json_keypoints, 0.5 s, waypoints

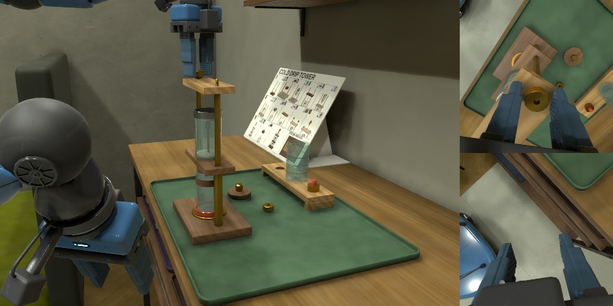R 535 -280 94, 25 39 -89, 85 -53 0, 50. L 731 61 314, 0 0 -100, 90 44 0, 33. Base. Camera 519 -718 378, 32 90 -29, 94 -34 0
{"right": {"points": [505.5, -326.2, 200.7, 505.3, -260.9, 94.0, 564.8, -298.5, 94.2]}, "left": {"points": [731.0, 61.1, 433.6, 755.0, 72.6, 313.6, 707.4, 49.4, 313.6]}, "base": [0.0, 0.0, 0.000]}

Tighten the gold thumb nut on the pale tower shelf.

{"left": {"points": [731.8, 60.7, 433.7, 732.4, 87.4, 313.7, 731.5, 34.5, 313.6]}, "base": [-0.1, 0.0, 0.000]}
